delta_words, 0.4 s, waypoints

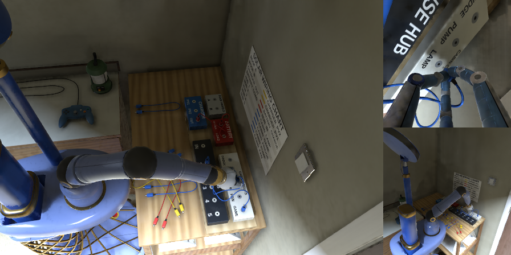R 240 1228 566, 55 78 28, 74 -62 28, 3, tips 0 -4 142, 12 3 146, -11 3 146. Base. Camera 2098, 3 83 56, 100 -4 0

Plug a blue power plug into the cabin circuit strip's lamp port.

R left 1 down 3 tipaway 0 open 5t500510494i474489482m526489482 B500500500
